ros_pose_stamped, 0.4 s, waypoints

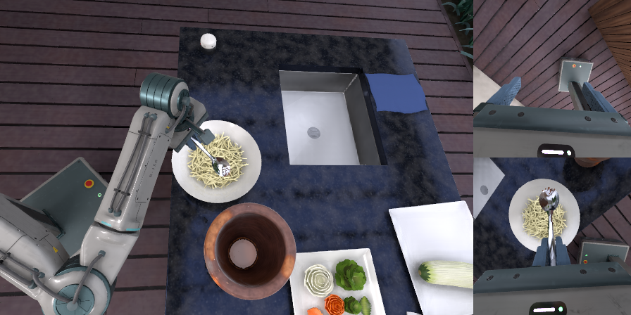R 475 -519 1193, 18 -14 -97, -98 -12 -16, 12. L 451 377 1363, 0 0 -100, 0 -100 0, 110. Camera 268 -760 1840, 36 20 -91, 68 -73 11
right_pose: {position: {x: 0.4748, y: -0.5188, z: 1.1935}, orientation: {x: -0.741, y: 0.661, z: -0.114, w: 0.006}}
right_gripper: {position: 0.0116}
left_pose: {position: {x: 0.4505, y: 0.3774, z: 1.3632}, orientation: {x: -1.000, y: 0.000, z: 0.001, w: 0.001}}
left_gripper: {position: 0.1100}

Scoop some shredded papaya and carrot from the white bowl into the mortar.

right_pose: {position: {x: 0.4374, y: -0.4572, z: 1.1447}, orientation: {x: -0.853, y: 0.507, z: -0.123, w: -0.016}}
right_gripper: {position: 0.0000}
left_pose: {position: {x: 0.4505, y: 0.3771, z: 1.3633}, orientation: {x: -1.000, y: 0.000, z: 0.000, w: 0.000}}
